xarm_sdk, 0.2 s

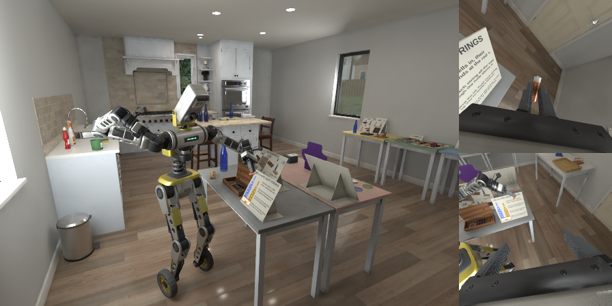R 304 -356 534, 52 59 -61, 81 -57 14, 110. L 512 129 299, 64 -46 -61, -10 -84 52, 13. Base. Camera 1311 -951 777, -65 71 -26, 74 67 0
right.set_servo_cartesian([304.5, -356.2, 533.7, 166.8, -51.0, 65.2])
right.set_gripper_position(850)
left.set_servo_cartesian([512.5, 128.9, 298.5, 139.5, -36.1, 19.7])
left.set_gripper_position(100)
base.move(0.0, 0.0, 0.0)

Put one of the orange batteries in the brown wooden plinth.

right.set_servo_cartesian([304.3, -356.1, 533.8, 166.7, -51.1, 65.3])
left.set_servo_cartesian([512.3, 130.0, 298.6, 139.5, -36.1, 19.7])
left.set_gripper_position(0)
base.move(0.0, 0.0, 7.1)
